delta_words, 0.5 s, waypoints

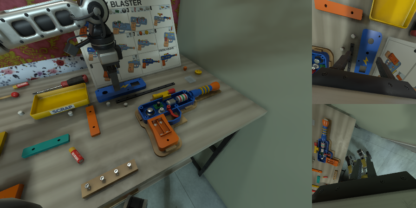R 322 38 138, 0 100 0, 89 0 -46, 15. L -151 262 380, 0 100 1, -46 -1 89, 76. Base. Head 12 45. Camera 325, 0 71 71, 100 0 0

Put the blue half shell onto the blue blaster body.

R right 0 L left 22 down 32 away 4 tipnear 1 B500500500
